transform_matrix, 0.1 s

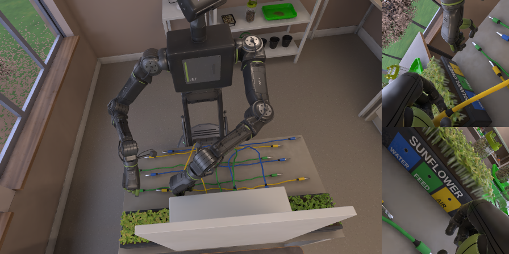R 491 -370 61, 2 -19 -98, 100 6 1, 12, tips 17 27 106, 17 66 108, 6 43 74, -10 40 66, -22 39 60. L 575 -139 194, 28 1 -96, 1 100 1, 1, tips 17 -35 106, 18 -57 107, 7 -45 62, -10 -42 56, -22 -42 51. Base. Camera 830 -43 1035, -56 -4 -83, 7 99 -10
right matrix: -0.054 0.998 0.022 0.491 0.980 0.057 -0.189 -0.370 -0.190 0.012 -0.982 0.061; gripper: 0.012; thumb: 0.017 0.027 0.106; index: 0.017 0.066 0.108; middle: 0.006 0.043 0.074; ring: -0.010 0.040 0.066; little: -0.022 0.039 0.060
left matrix: -0.960 0.006 0.281 0.575 0.009 1.000 0.009 -0.139 -0.281 0.011 -0.960 0.194; gripper: 0.001; thumb: 0.017 -0.035 0.106; index: 0.018 -0.057 0.107; middle: 0.007 -0.045 0.062; ring: -0.010 -0.042 0.056; little: -0.022 -0.042 0.051
base: 0.000 0.000 0.000

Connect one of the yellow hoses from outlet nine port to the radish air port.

right matrix: -0.054 0.998 0.022 0.491 0.980 0.057 -0.189 -0.370 -0.190 0.011 -0.982 0.061; gripper: 0.013; thumb: 0.017 0.027 0.107; little: -0.021 0.039 0.060
left matrix: -0.936 0.001 0.353 0.579 0.003 1.000 0.004 -0.139 -0.353 0.005 -0.935 0.199; gripper: 0.000; thumb: 0.019 -0.050 0.098; index: 0.022 -0.040 0.095; ring: -0.011 -0.042 0.056; little: -0.021 -0.041 0.052
